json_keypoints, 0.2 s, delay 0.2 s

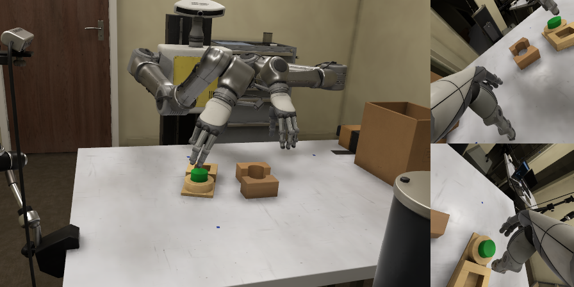R 828 -159 101, -17 -28 -94, 85 -53 1, 68, tips 12 9 134, 25 92 135, 7 93 136, -11 45 68. L 637 145 76, 0 0 -100, -100 0 0, 104, tips 9 10 133, 25 -112 135, 6 -113 135, -11 -113 131. Camera 1741 -415 453, -90 29 -32, 28 96 6
{"right": {"points": [848.2, -125.3, 214.0, 790.8, -136.1, 100.4, 865.0, -182.7, 101.1], "thumb": [11.7, 8.6, 134.0], "index": [25.4, 92.2, 135.4], "middle": [6.9, 92.7, 135.6], "ring": [-10.9, 44.8, 67.6]}, "left": {"points": [637.2, 144.9, 196.2, 575.1, 144.9, 76.3, 698.8, 145.0, 76.0], "thumb": [8.8, 9.9, 133.1], "index": [24.9, -112.5, 134.8], "middle": [6.5, -112.6, 135.3], "ring": [-11.4, -113.3, 131.3]}}

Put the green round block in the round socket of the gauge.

{"right": {"points": [848.0, -126.6, 254.3, 789.7, -136.8, 140.7, 865.5, -184.5, 141.4], "thumb": [11.2, 7.9, 133.9], "index": [25.2, 92.8, 135.4], "middle": [6.9, 93.4, 135.6], "ring": [-10.9, 43.4, 71.0]}, "left": {"points": [637.2, 144.7, 196.2, 575.1, 144.8, 76.3, 698.8, 144.9, 76.1]}}
